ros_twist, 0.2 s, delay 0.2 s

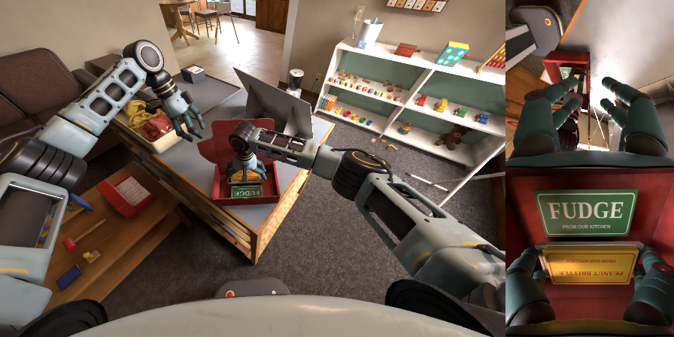R 514 6 866, 7 0 -100, 0 100 0, 112, tips 19 -76 125, 19 75 125, -19 75 126, -19 -75 125. L 570 162 1048, -8 -31 -95, 100 0 -8, 32, tips 19 24 131, 19 -24 131, -19 -24 131, -19 24 131. Base. Head -3 53. Camera 130 -3 1418, 60 -3 -80, -5 -100 0

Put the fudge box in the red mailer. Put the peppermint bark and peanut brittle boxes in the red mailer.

right_twist: {linear: {x: 0.003, y: -0.002, z: -0.035}, angular: {x: 0.00, y: 0.00, z: 0.00}}
right_gripper: {position: 0.112}
right_thumb: {thumb_x: 0.000, thumb_y: 0.000, thumb_z: 0.000}
right_index: {index_x: 0.000, index_y: 0.000, index_z: 0.000}
right_middle: {middle_x: 0.000, middle_y: 0.000, middle_z: 0.000}
right_ring: {ring_x: 0.000, ring_y: 0.000, ring_z: 0.000}
left_twist: {linear: {x: 0.000, y: 0.000, z: 0.000}, angular: {x: 0.00, y: 0.00, z: 0.00}}
left_gripper: {position: 0.032}
left_thumb: {thumb_x: 0.000, thumb_y: 0.000, thumb_z: 0.000}
left_index: {index_x: 0.000, index_y: 0.000, index_z: 0.000}
left_middle: {middle_x: 0.000, middle_y: 0.000, middle_z: 0.000}
left_ring: {ring_x: 0.000, ring_y: 0.000, ring_z: 0.000}
cmd_vel: {linear: {x: 0.000, y: 0.000}, angular: {z: 0.00}}
head: {pan: 0.00, tilt: 0.00}
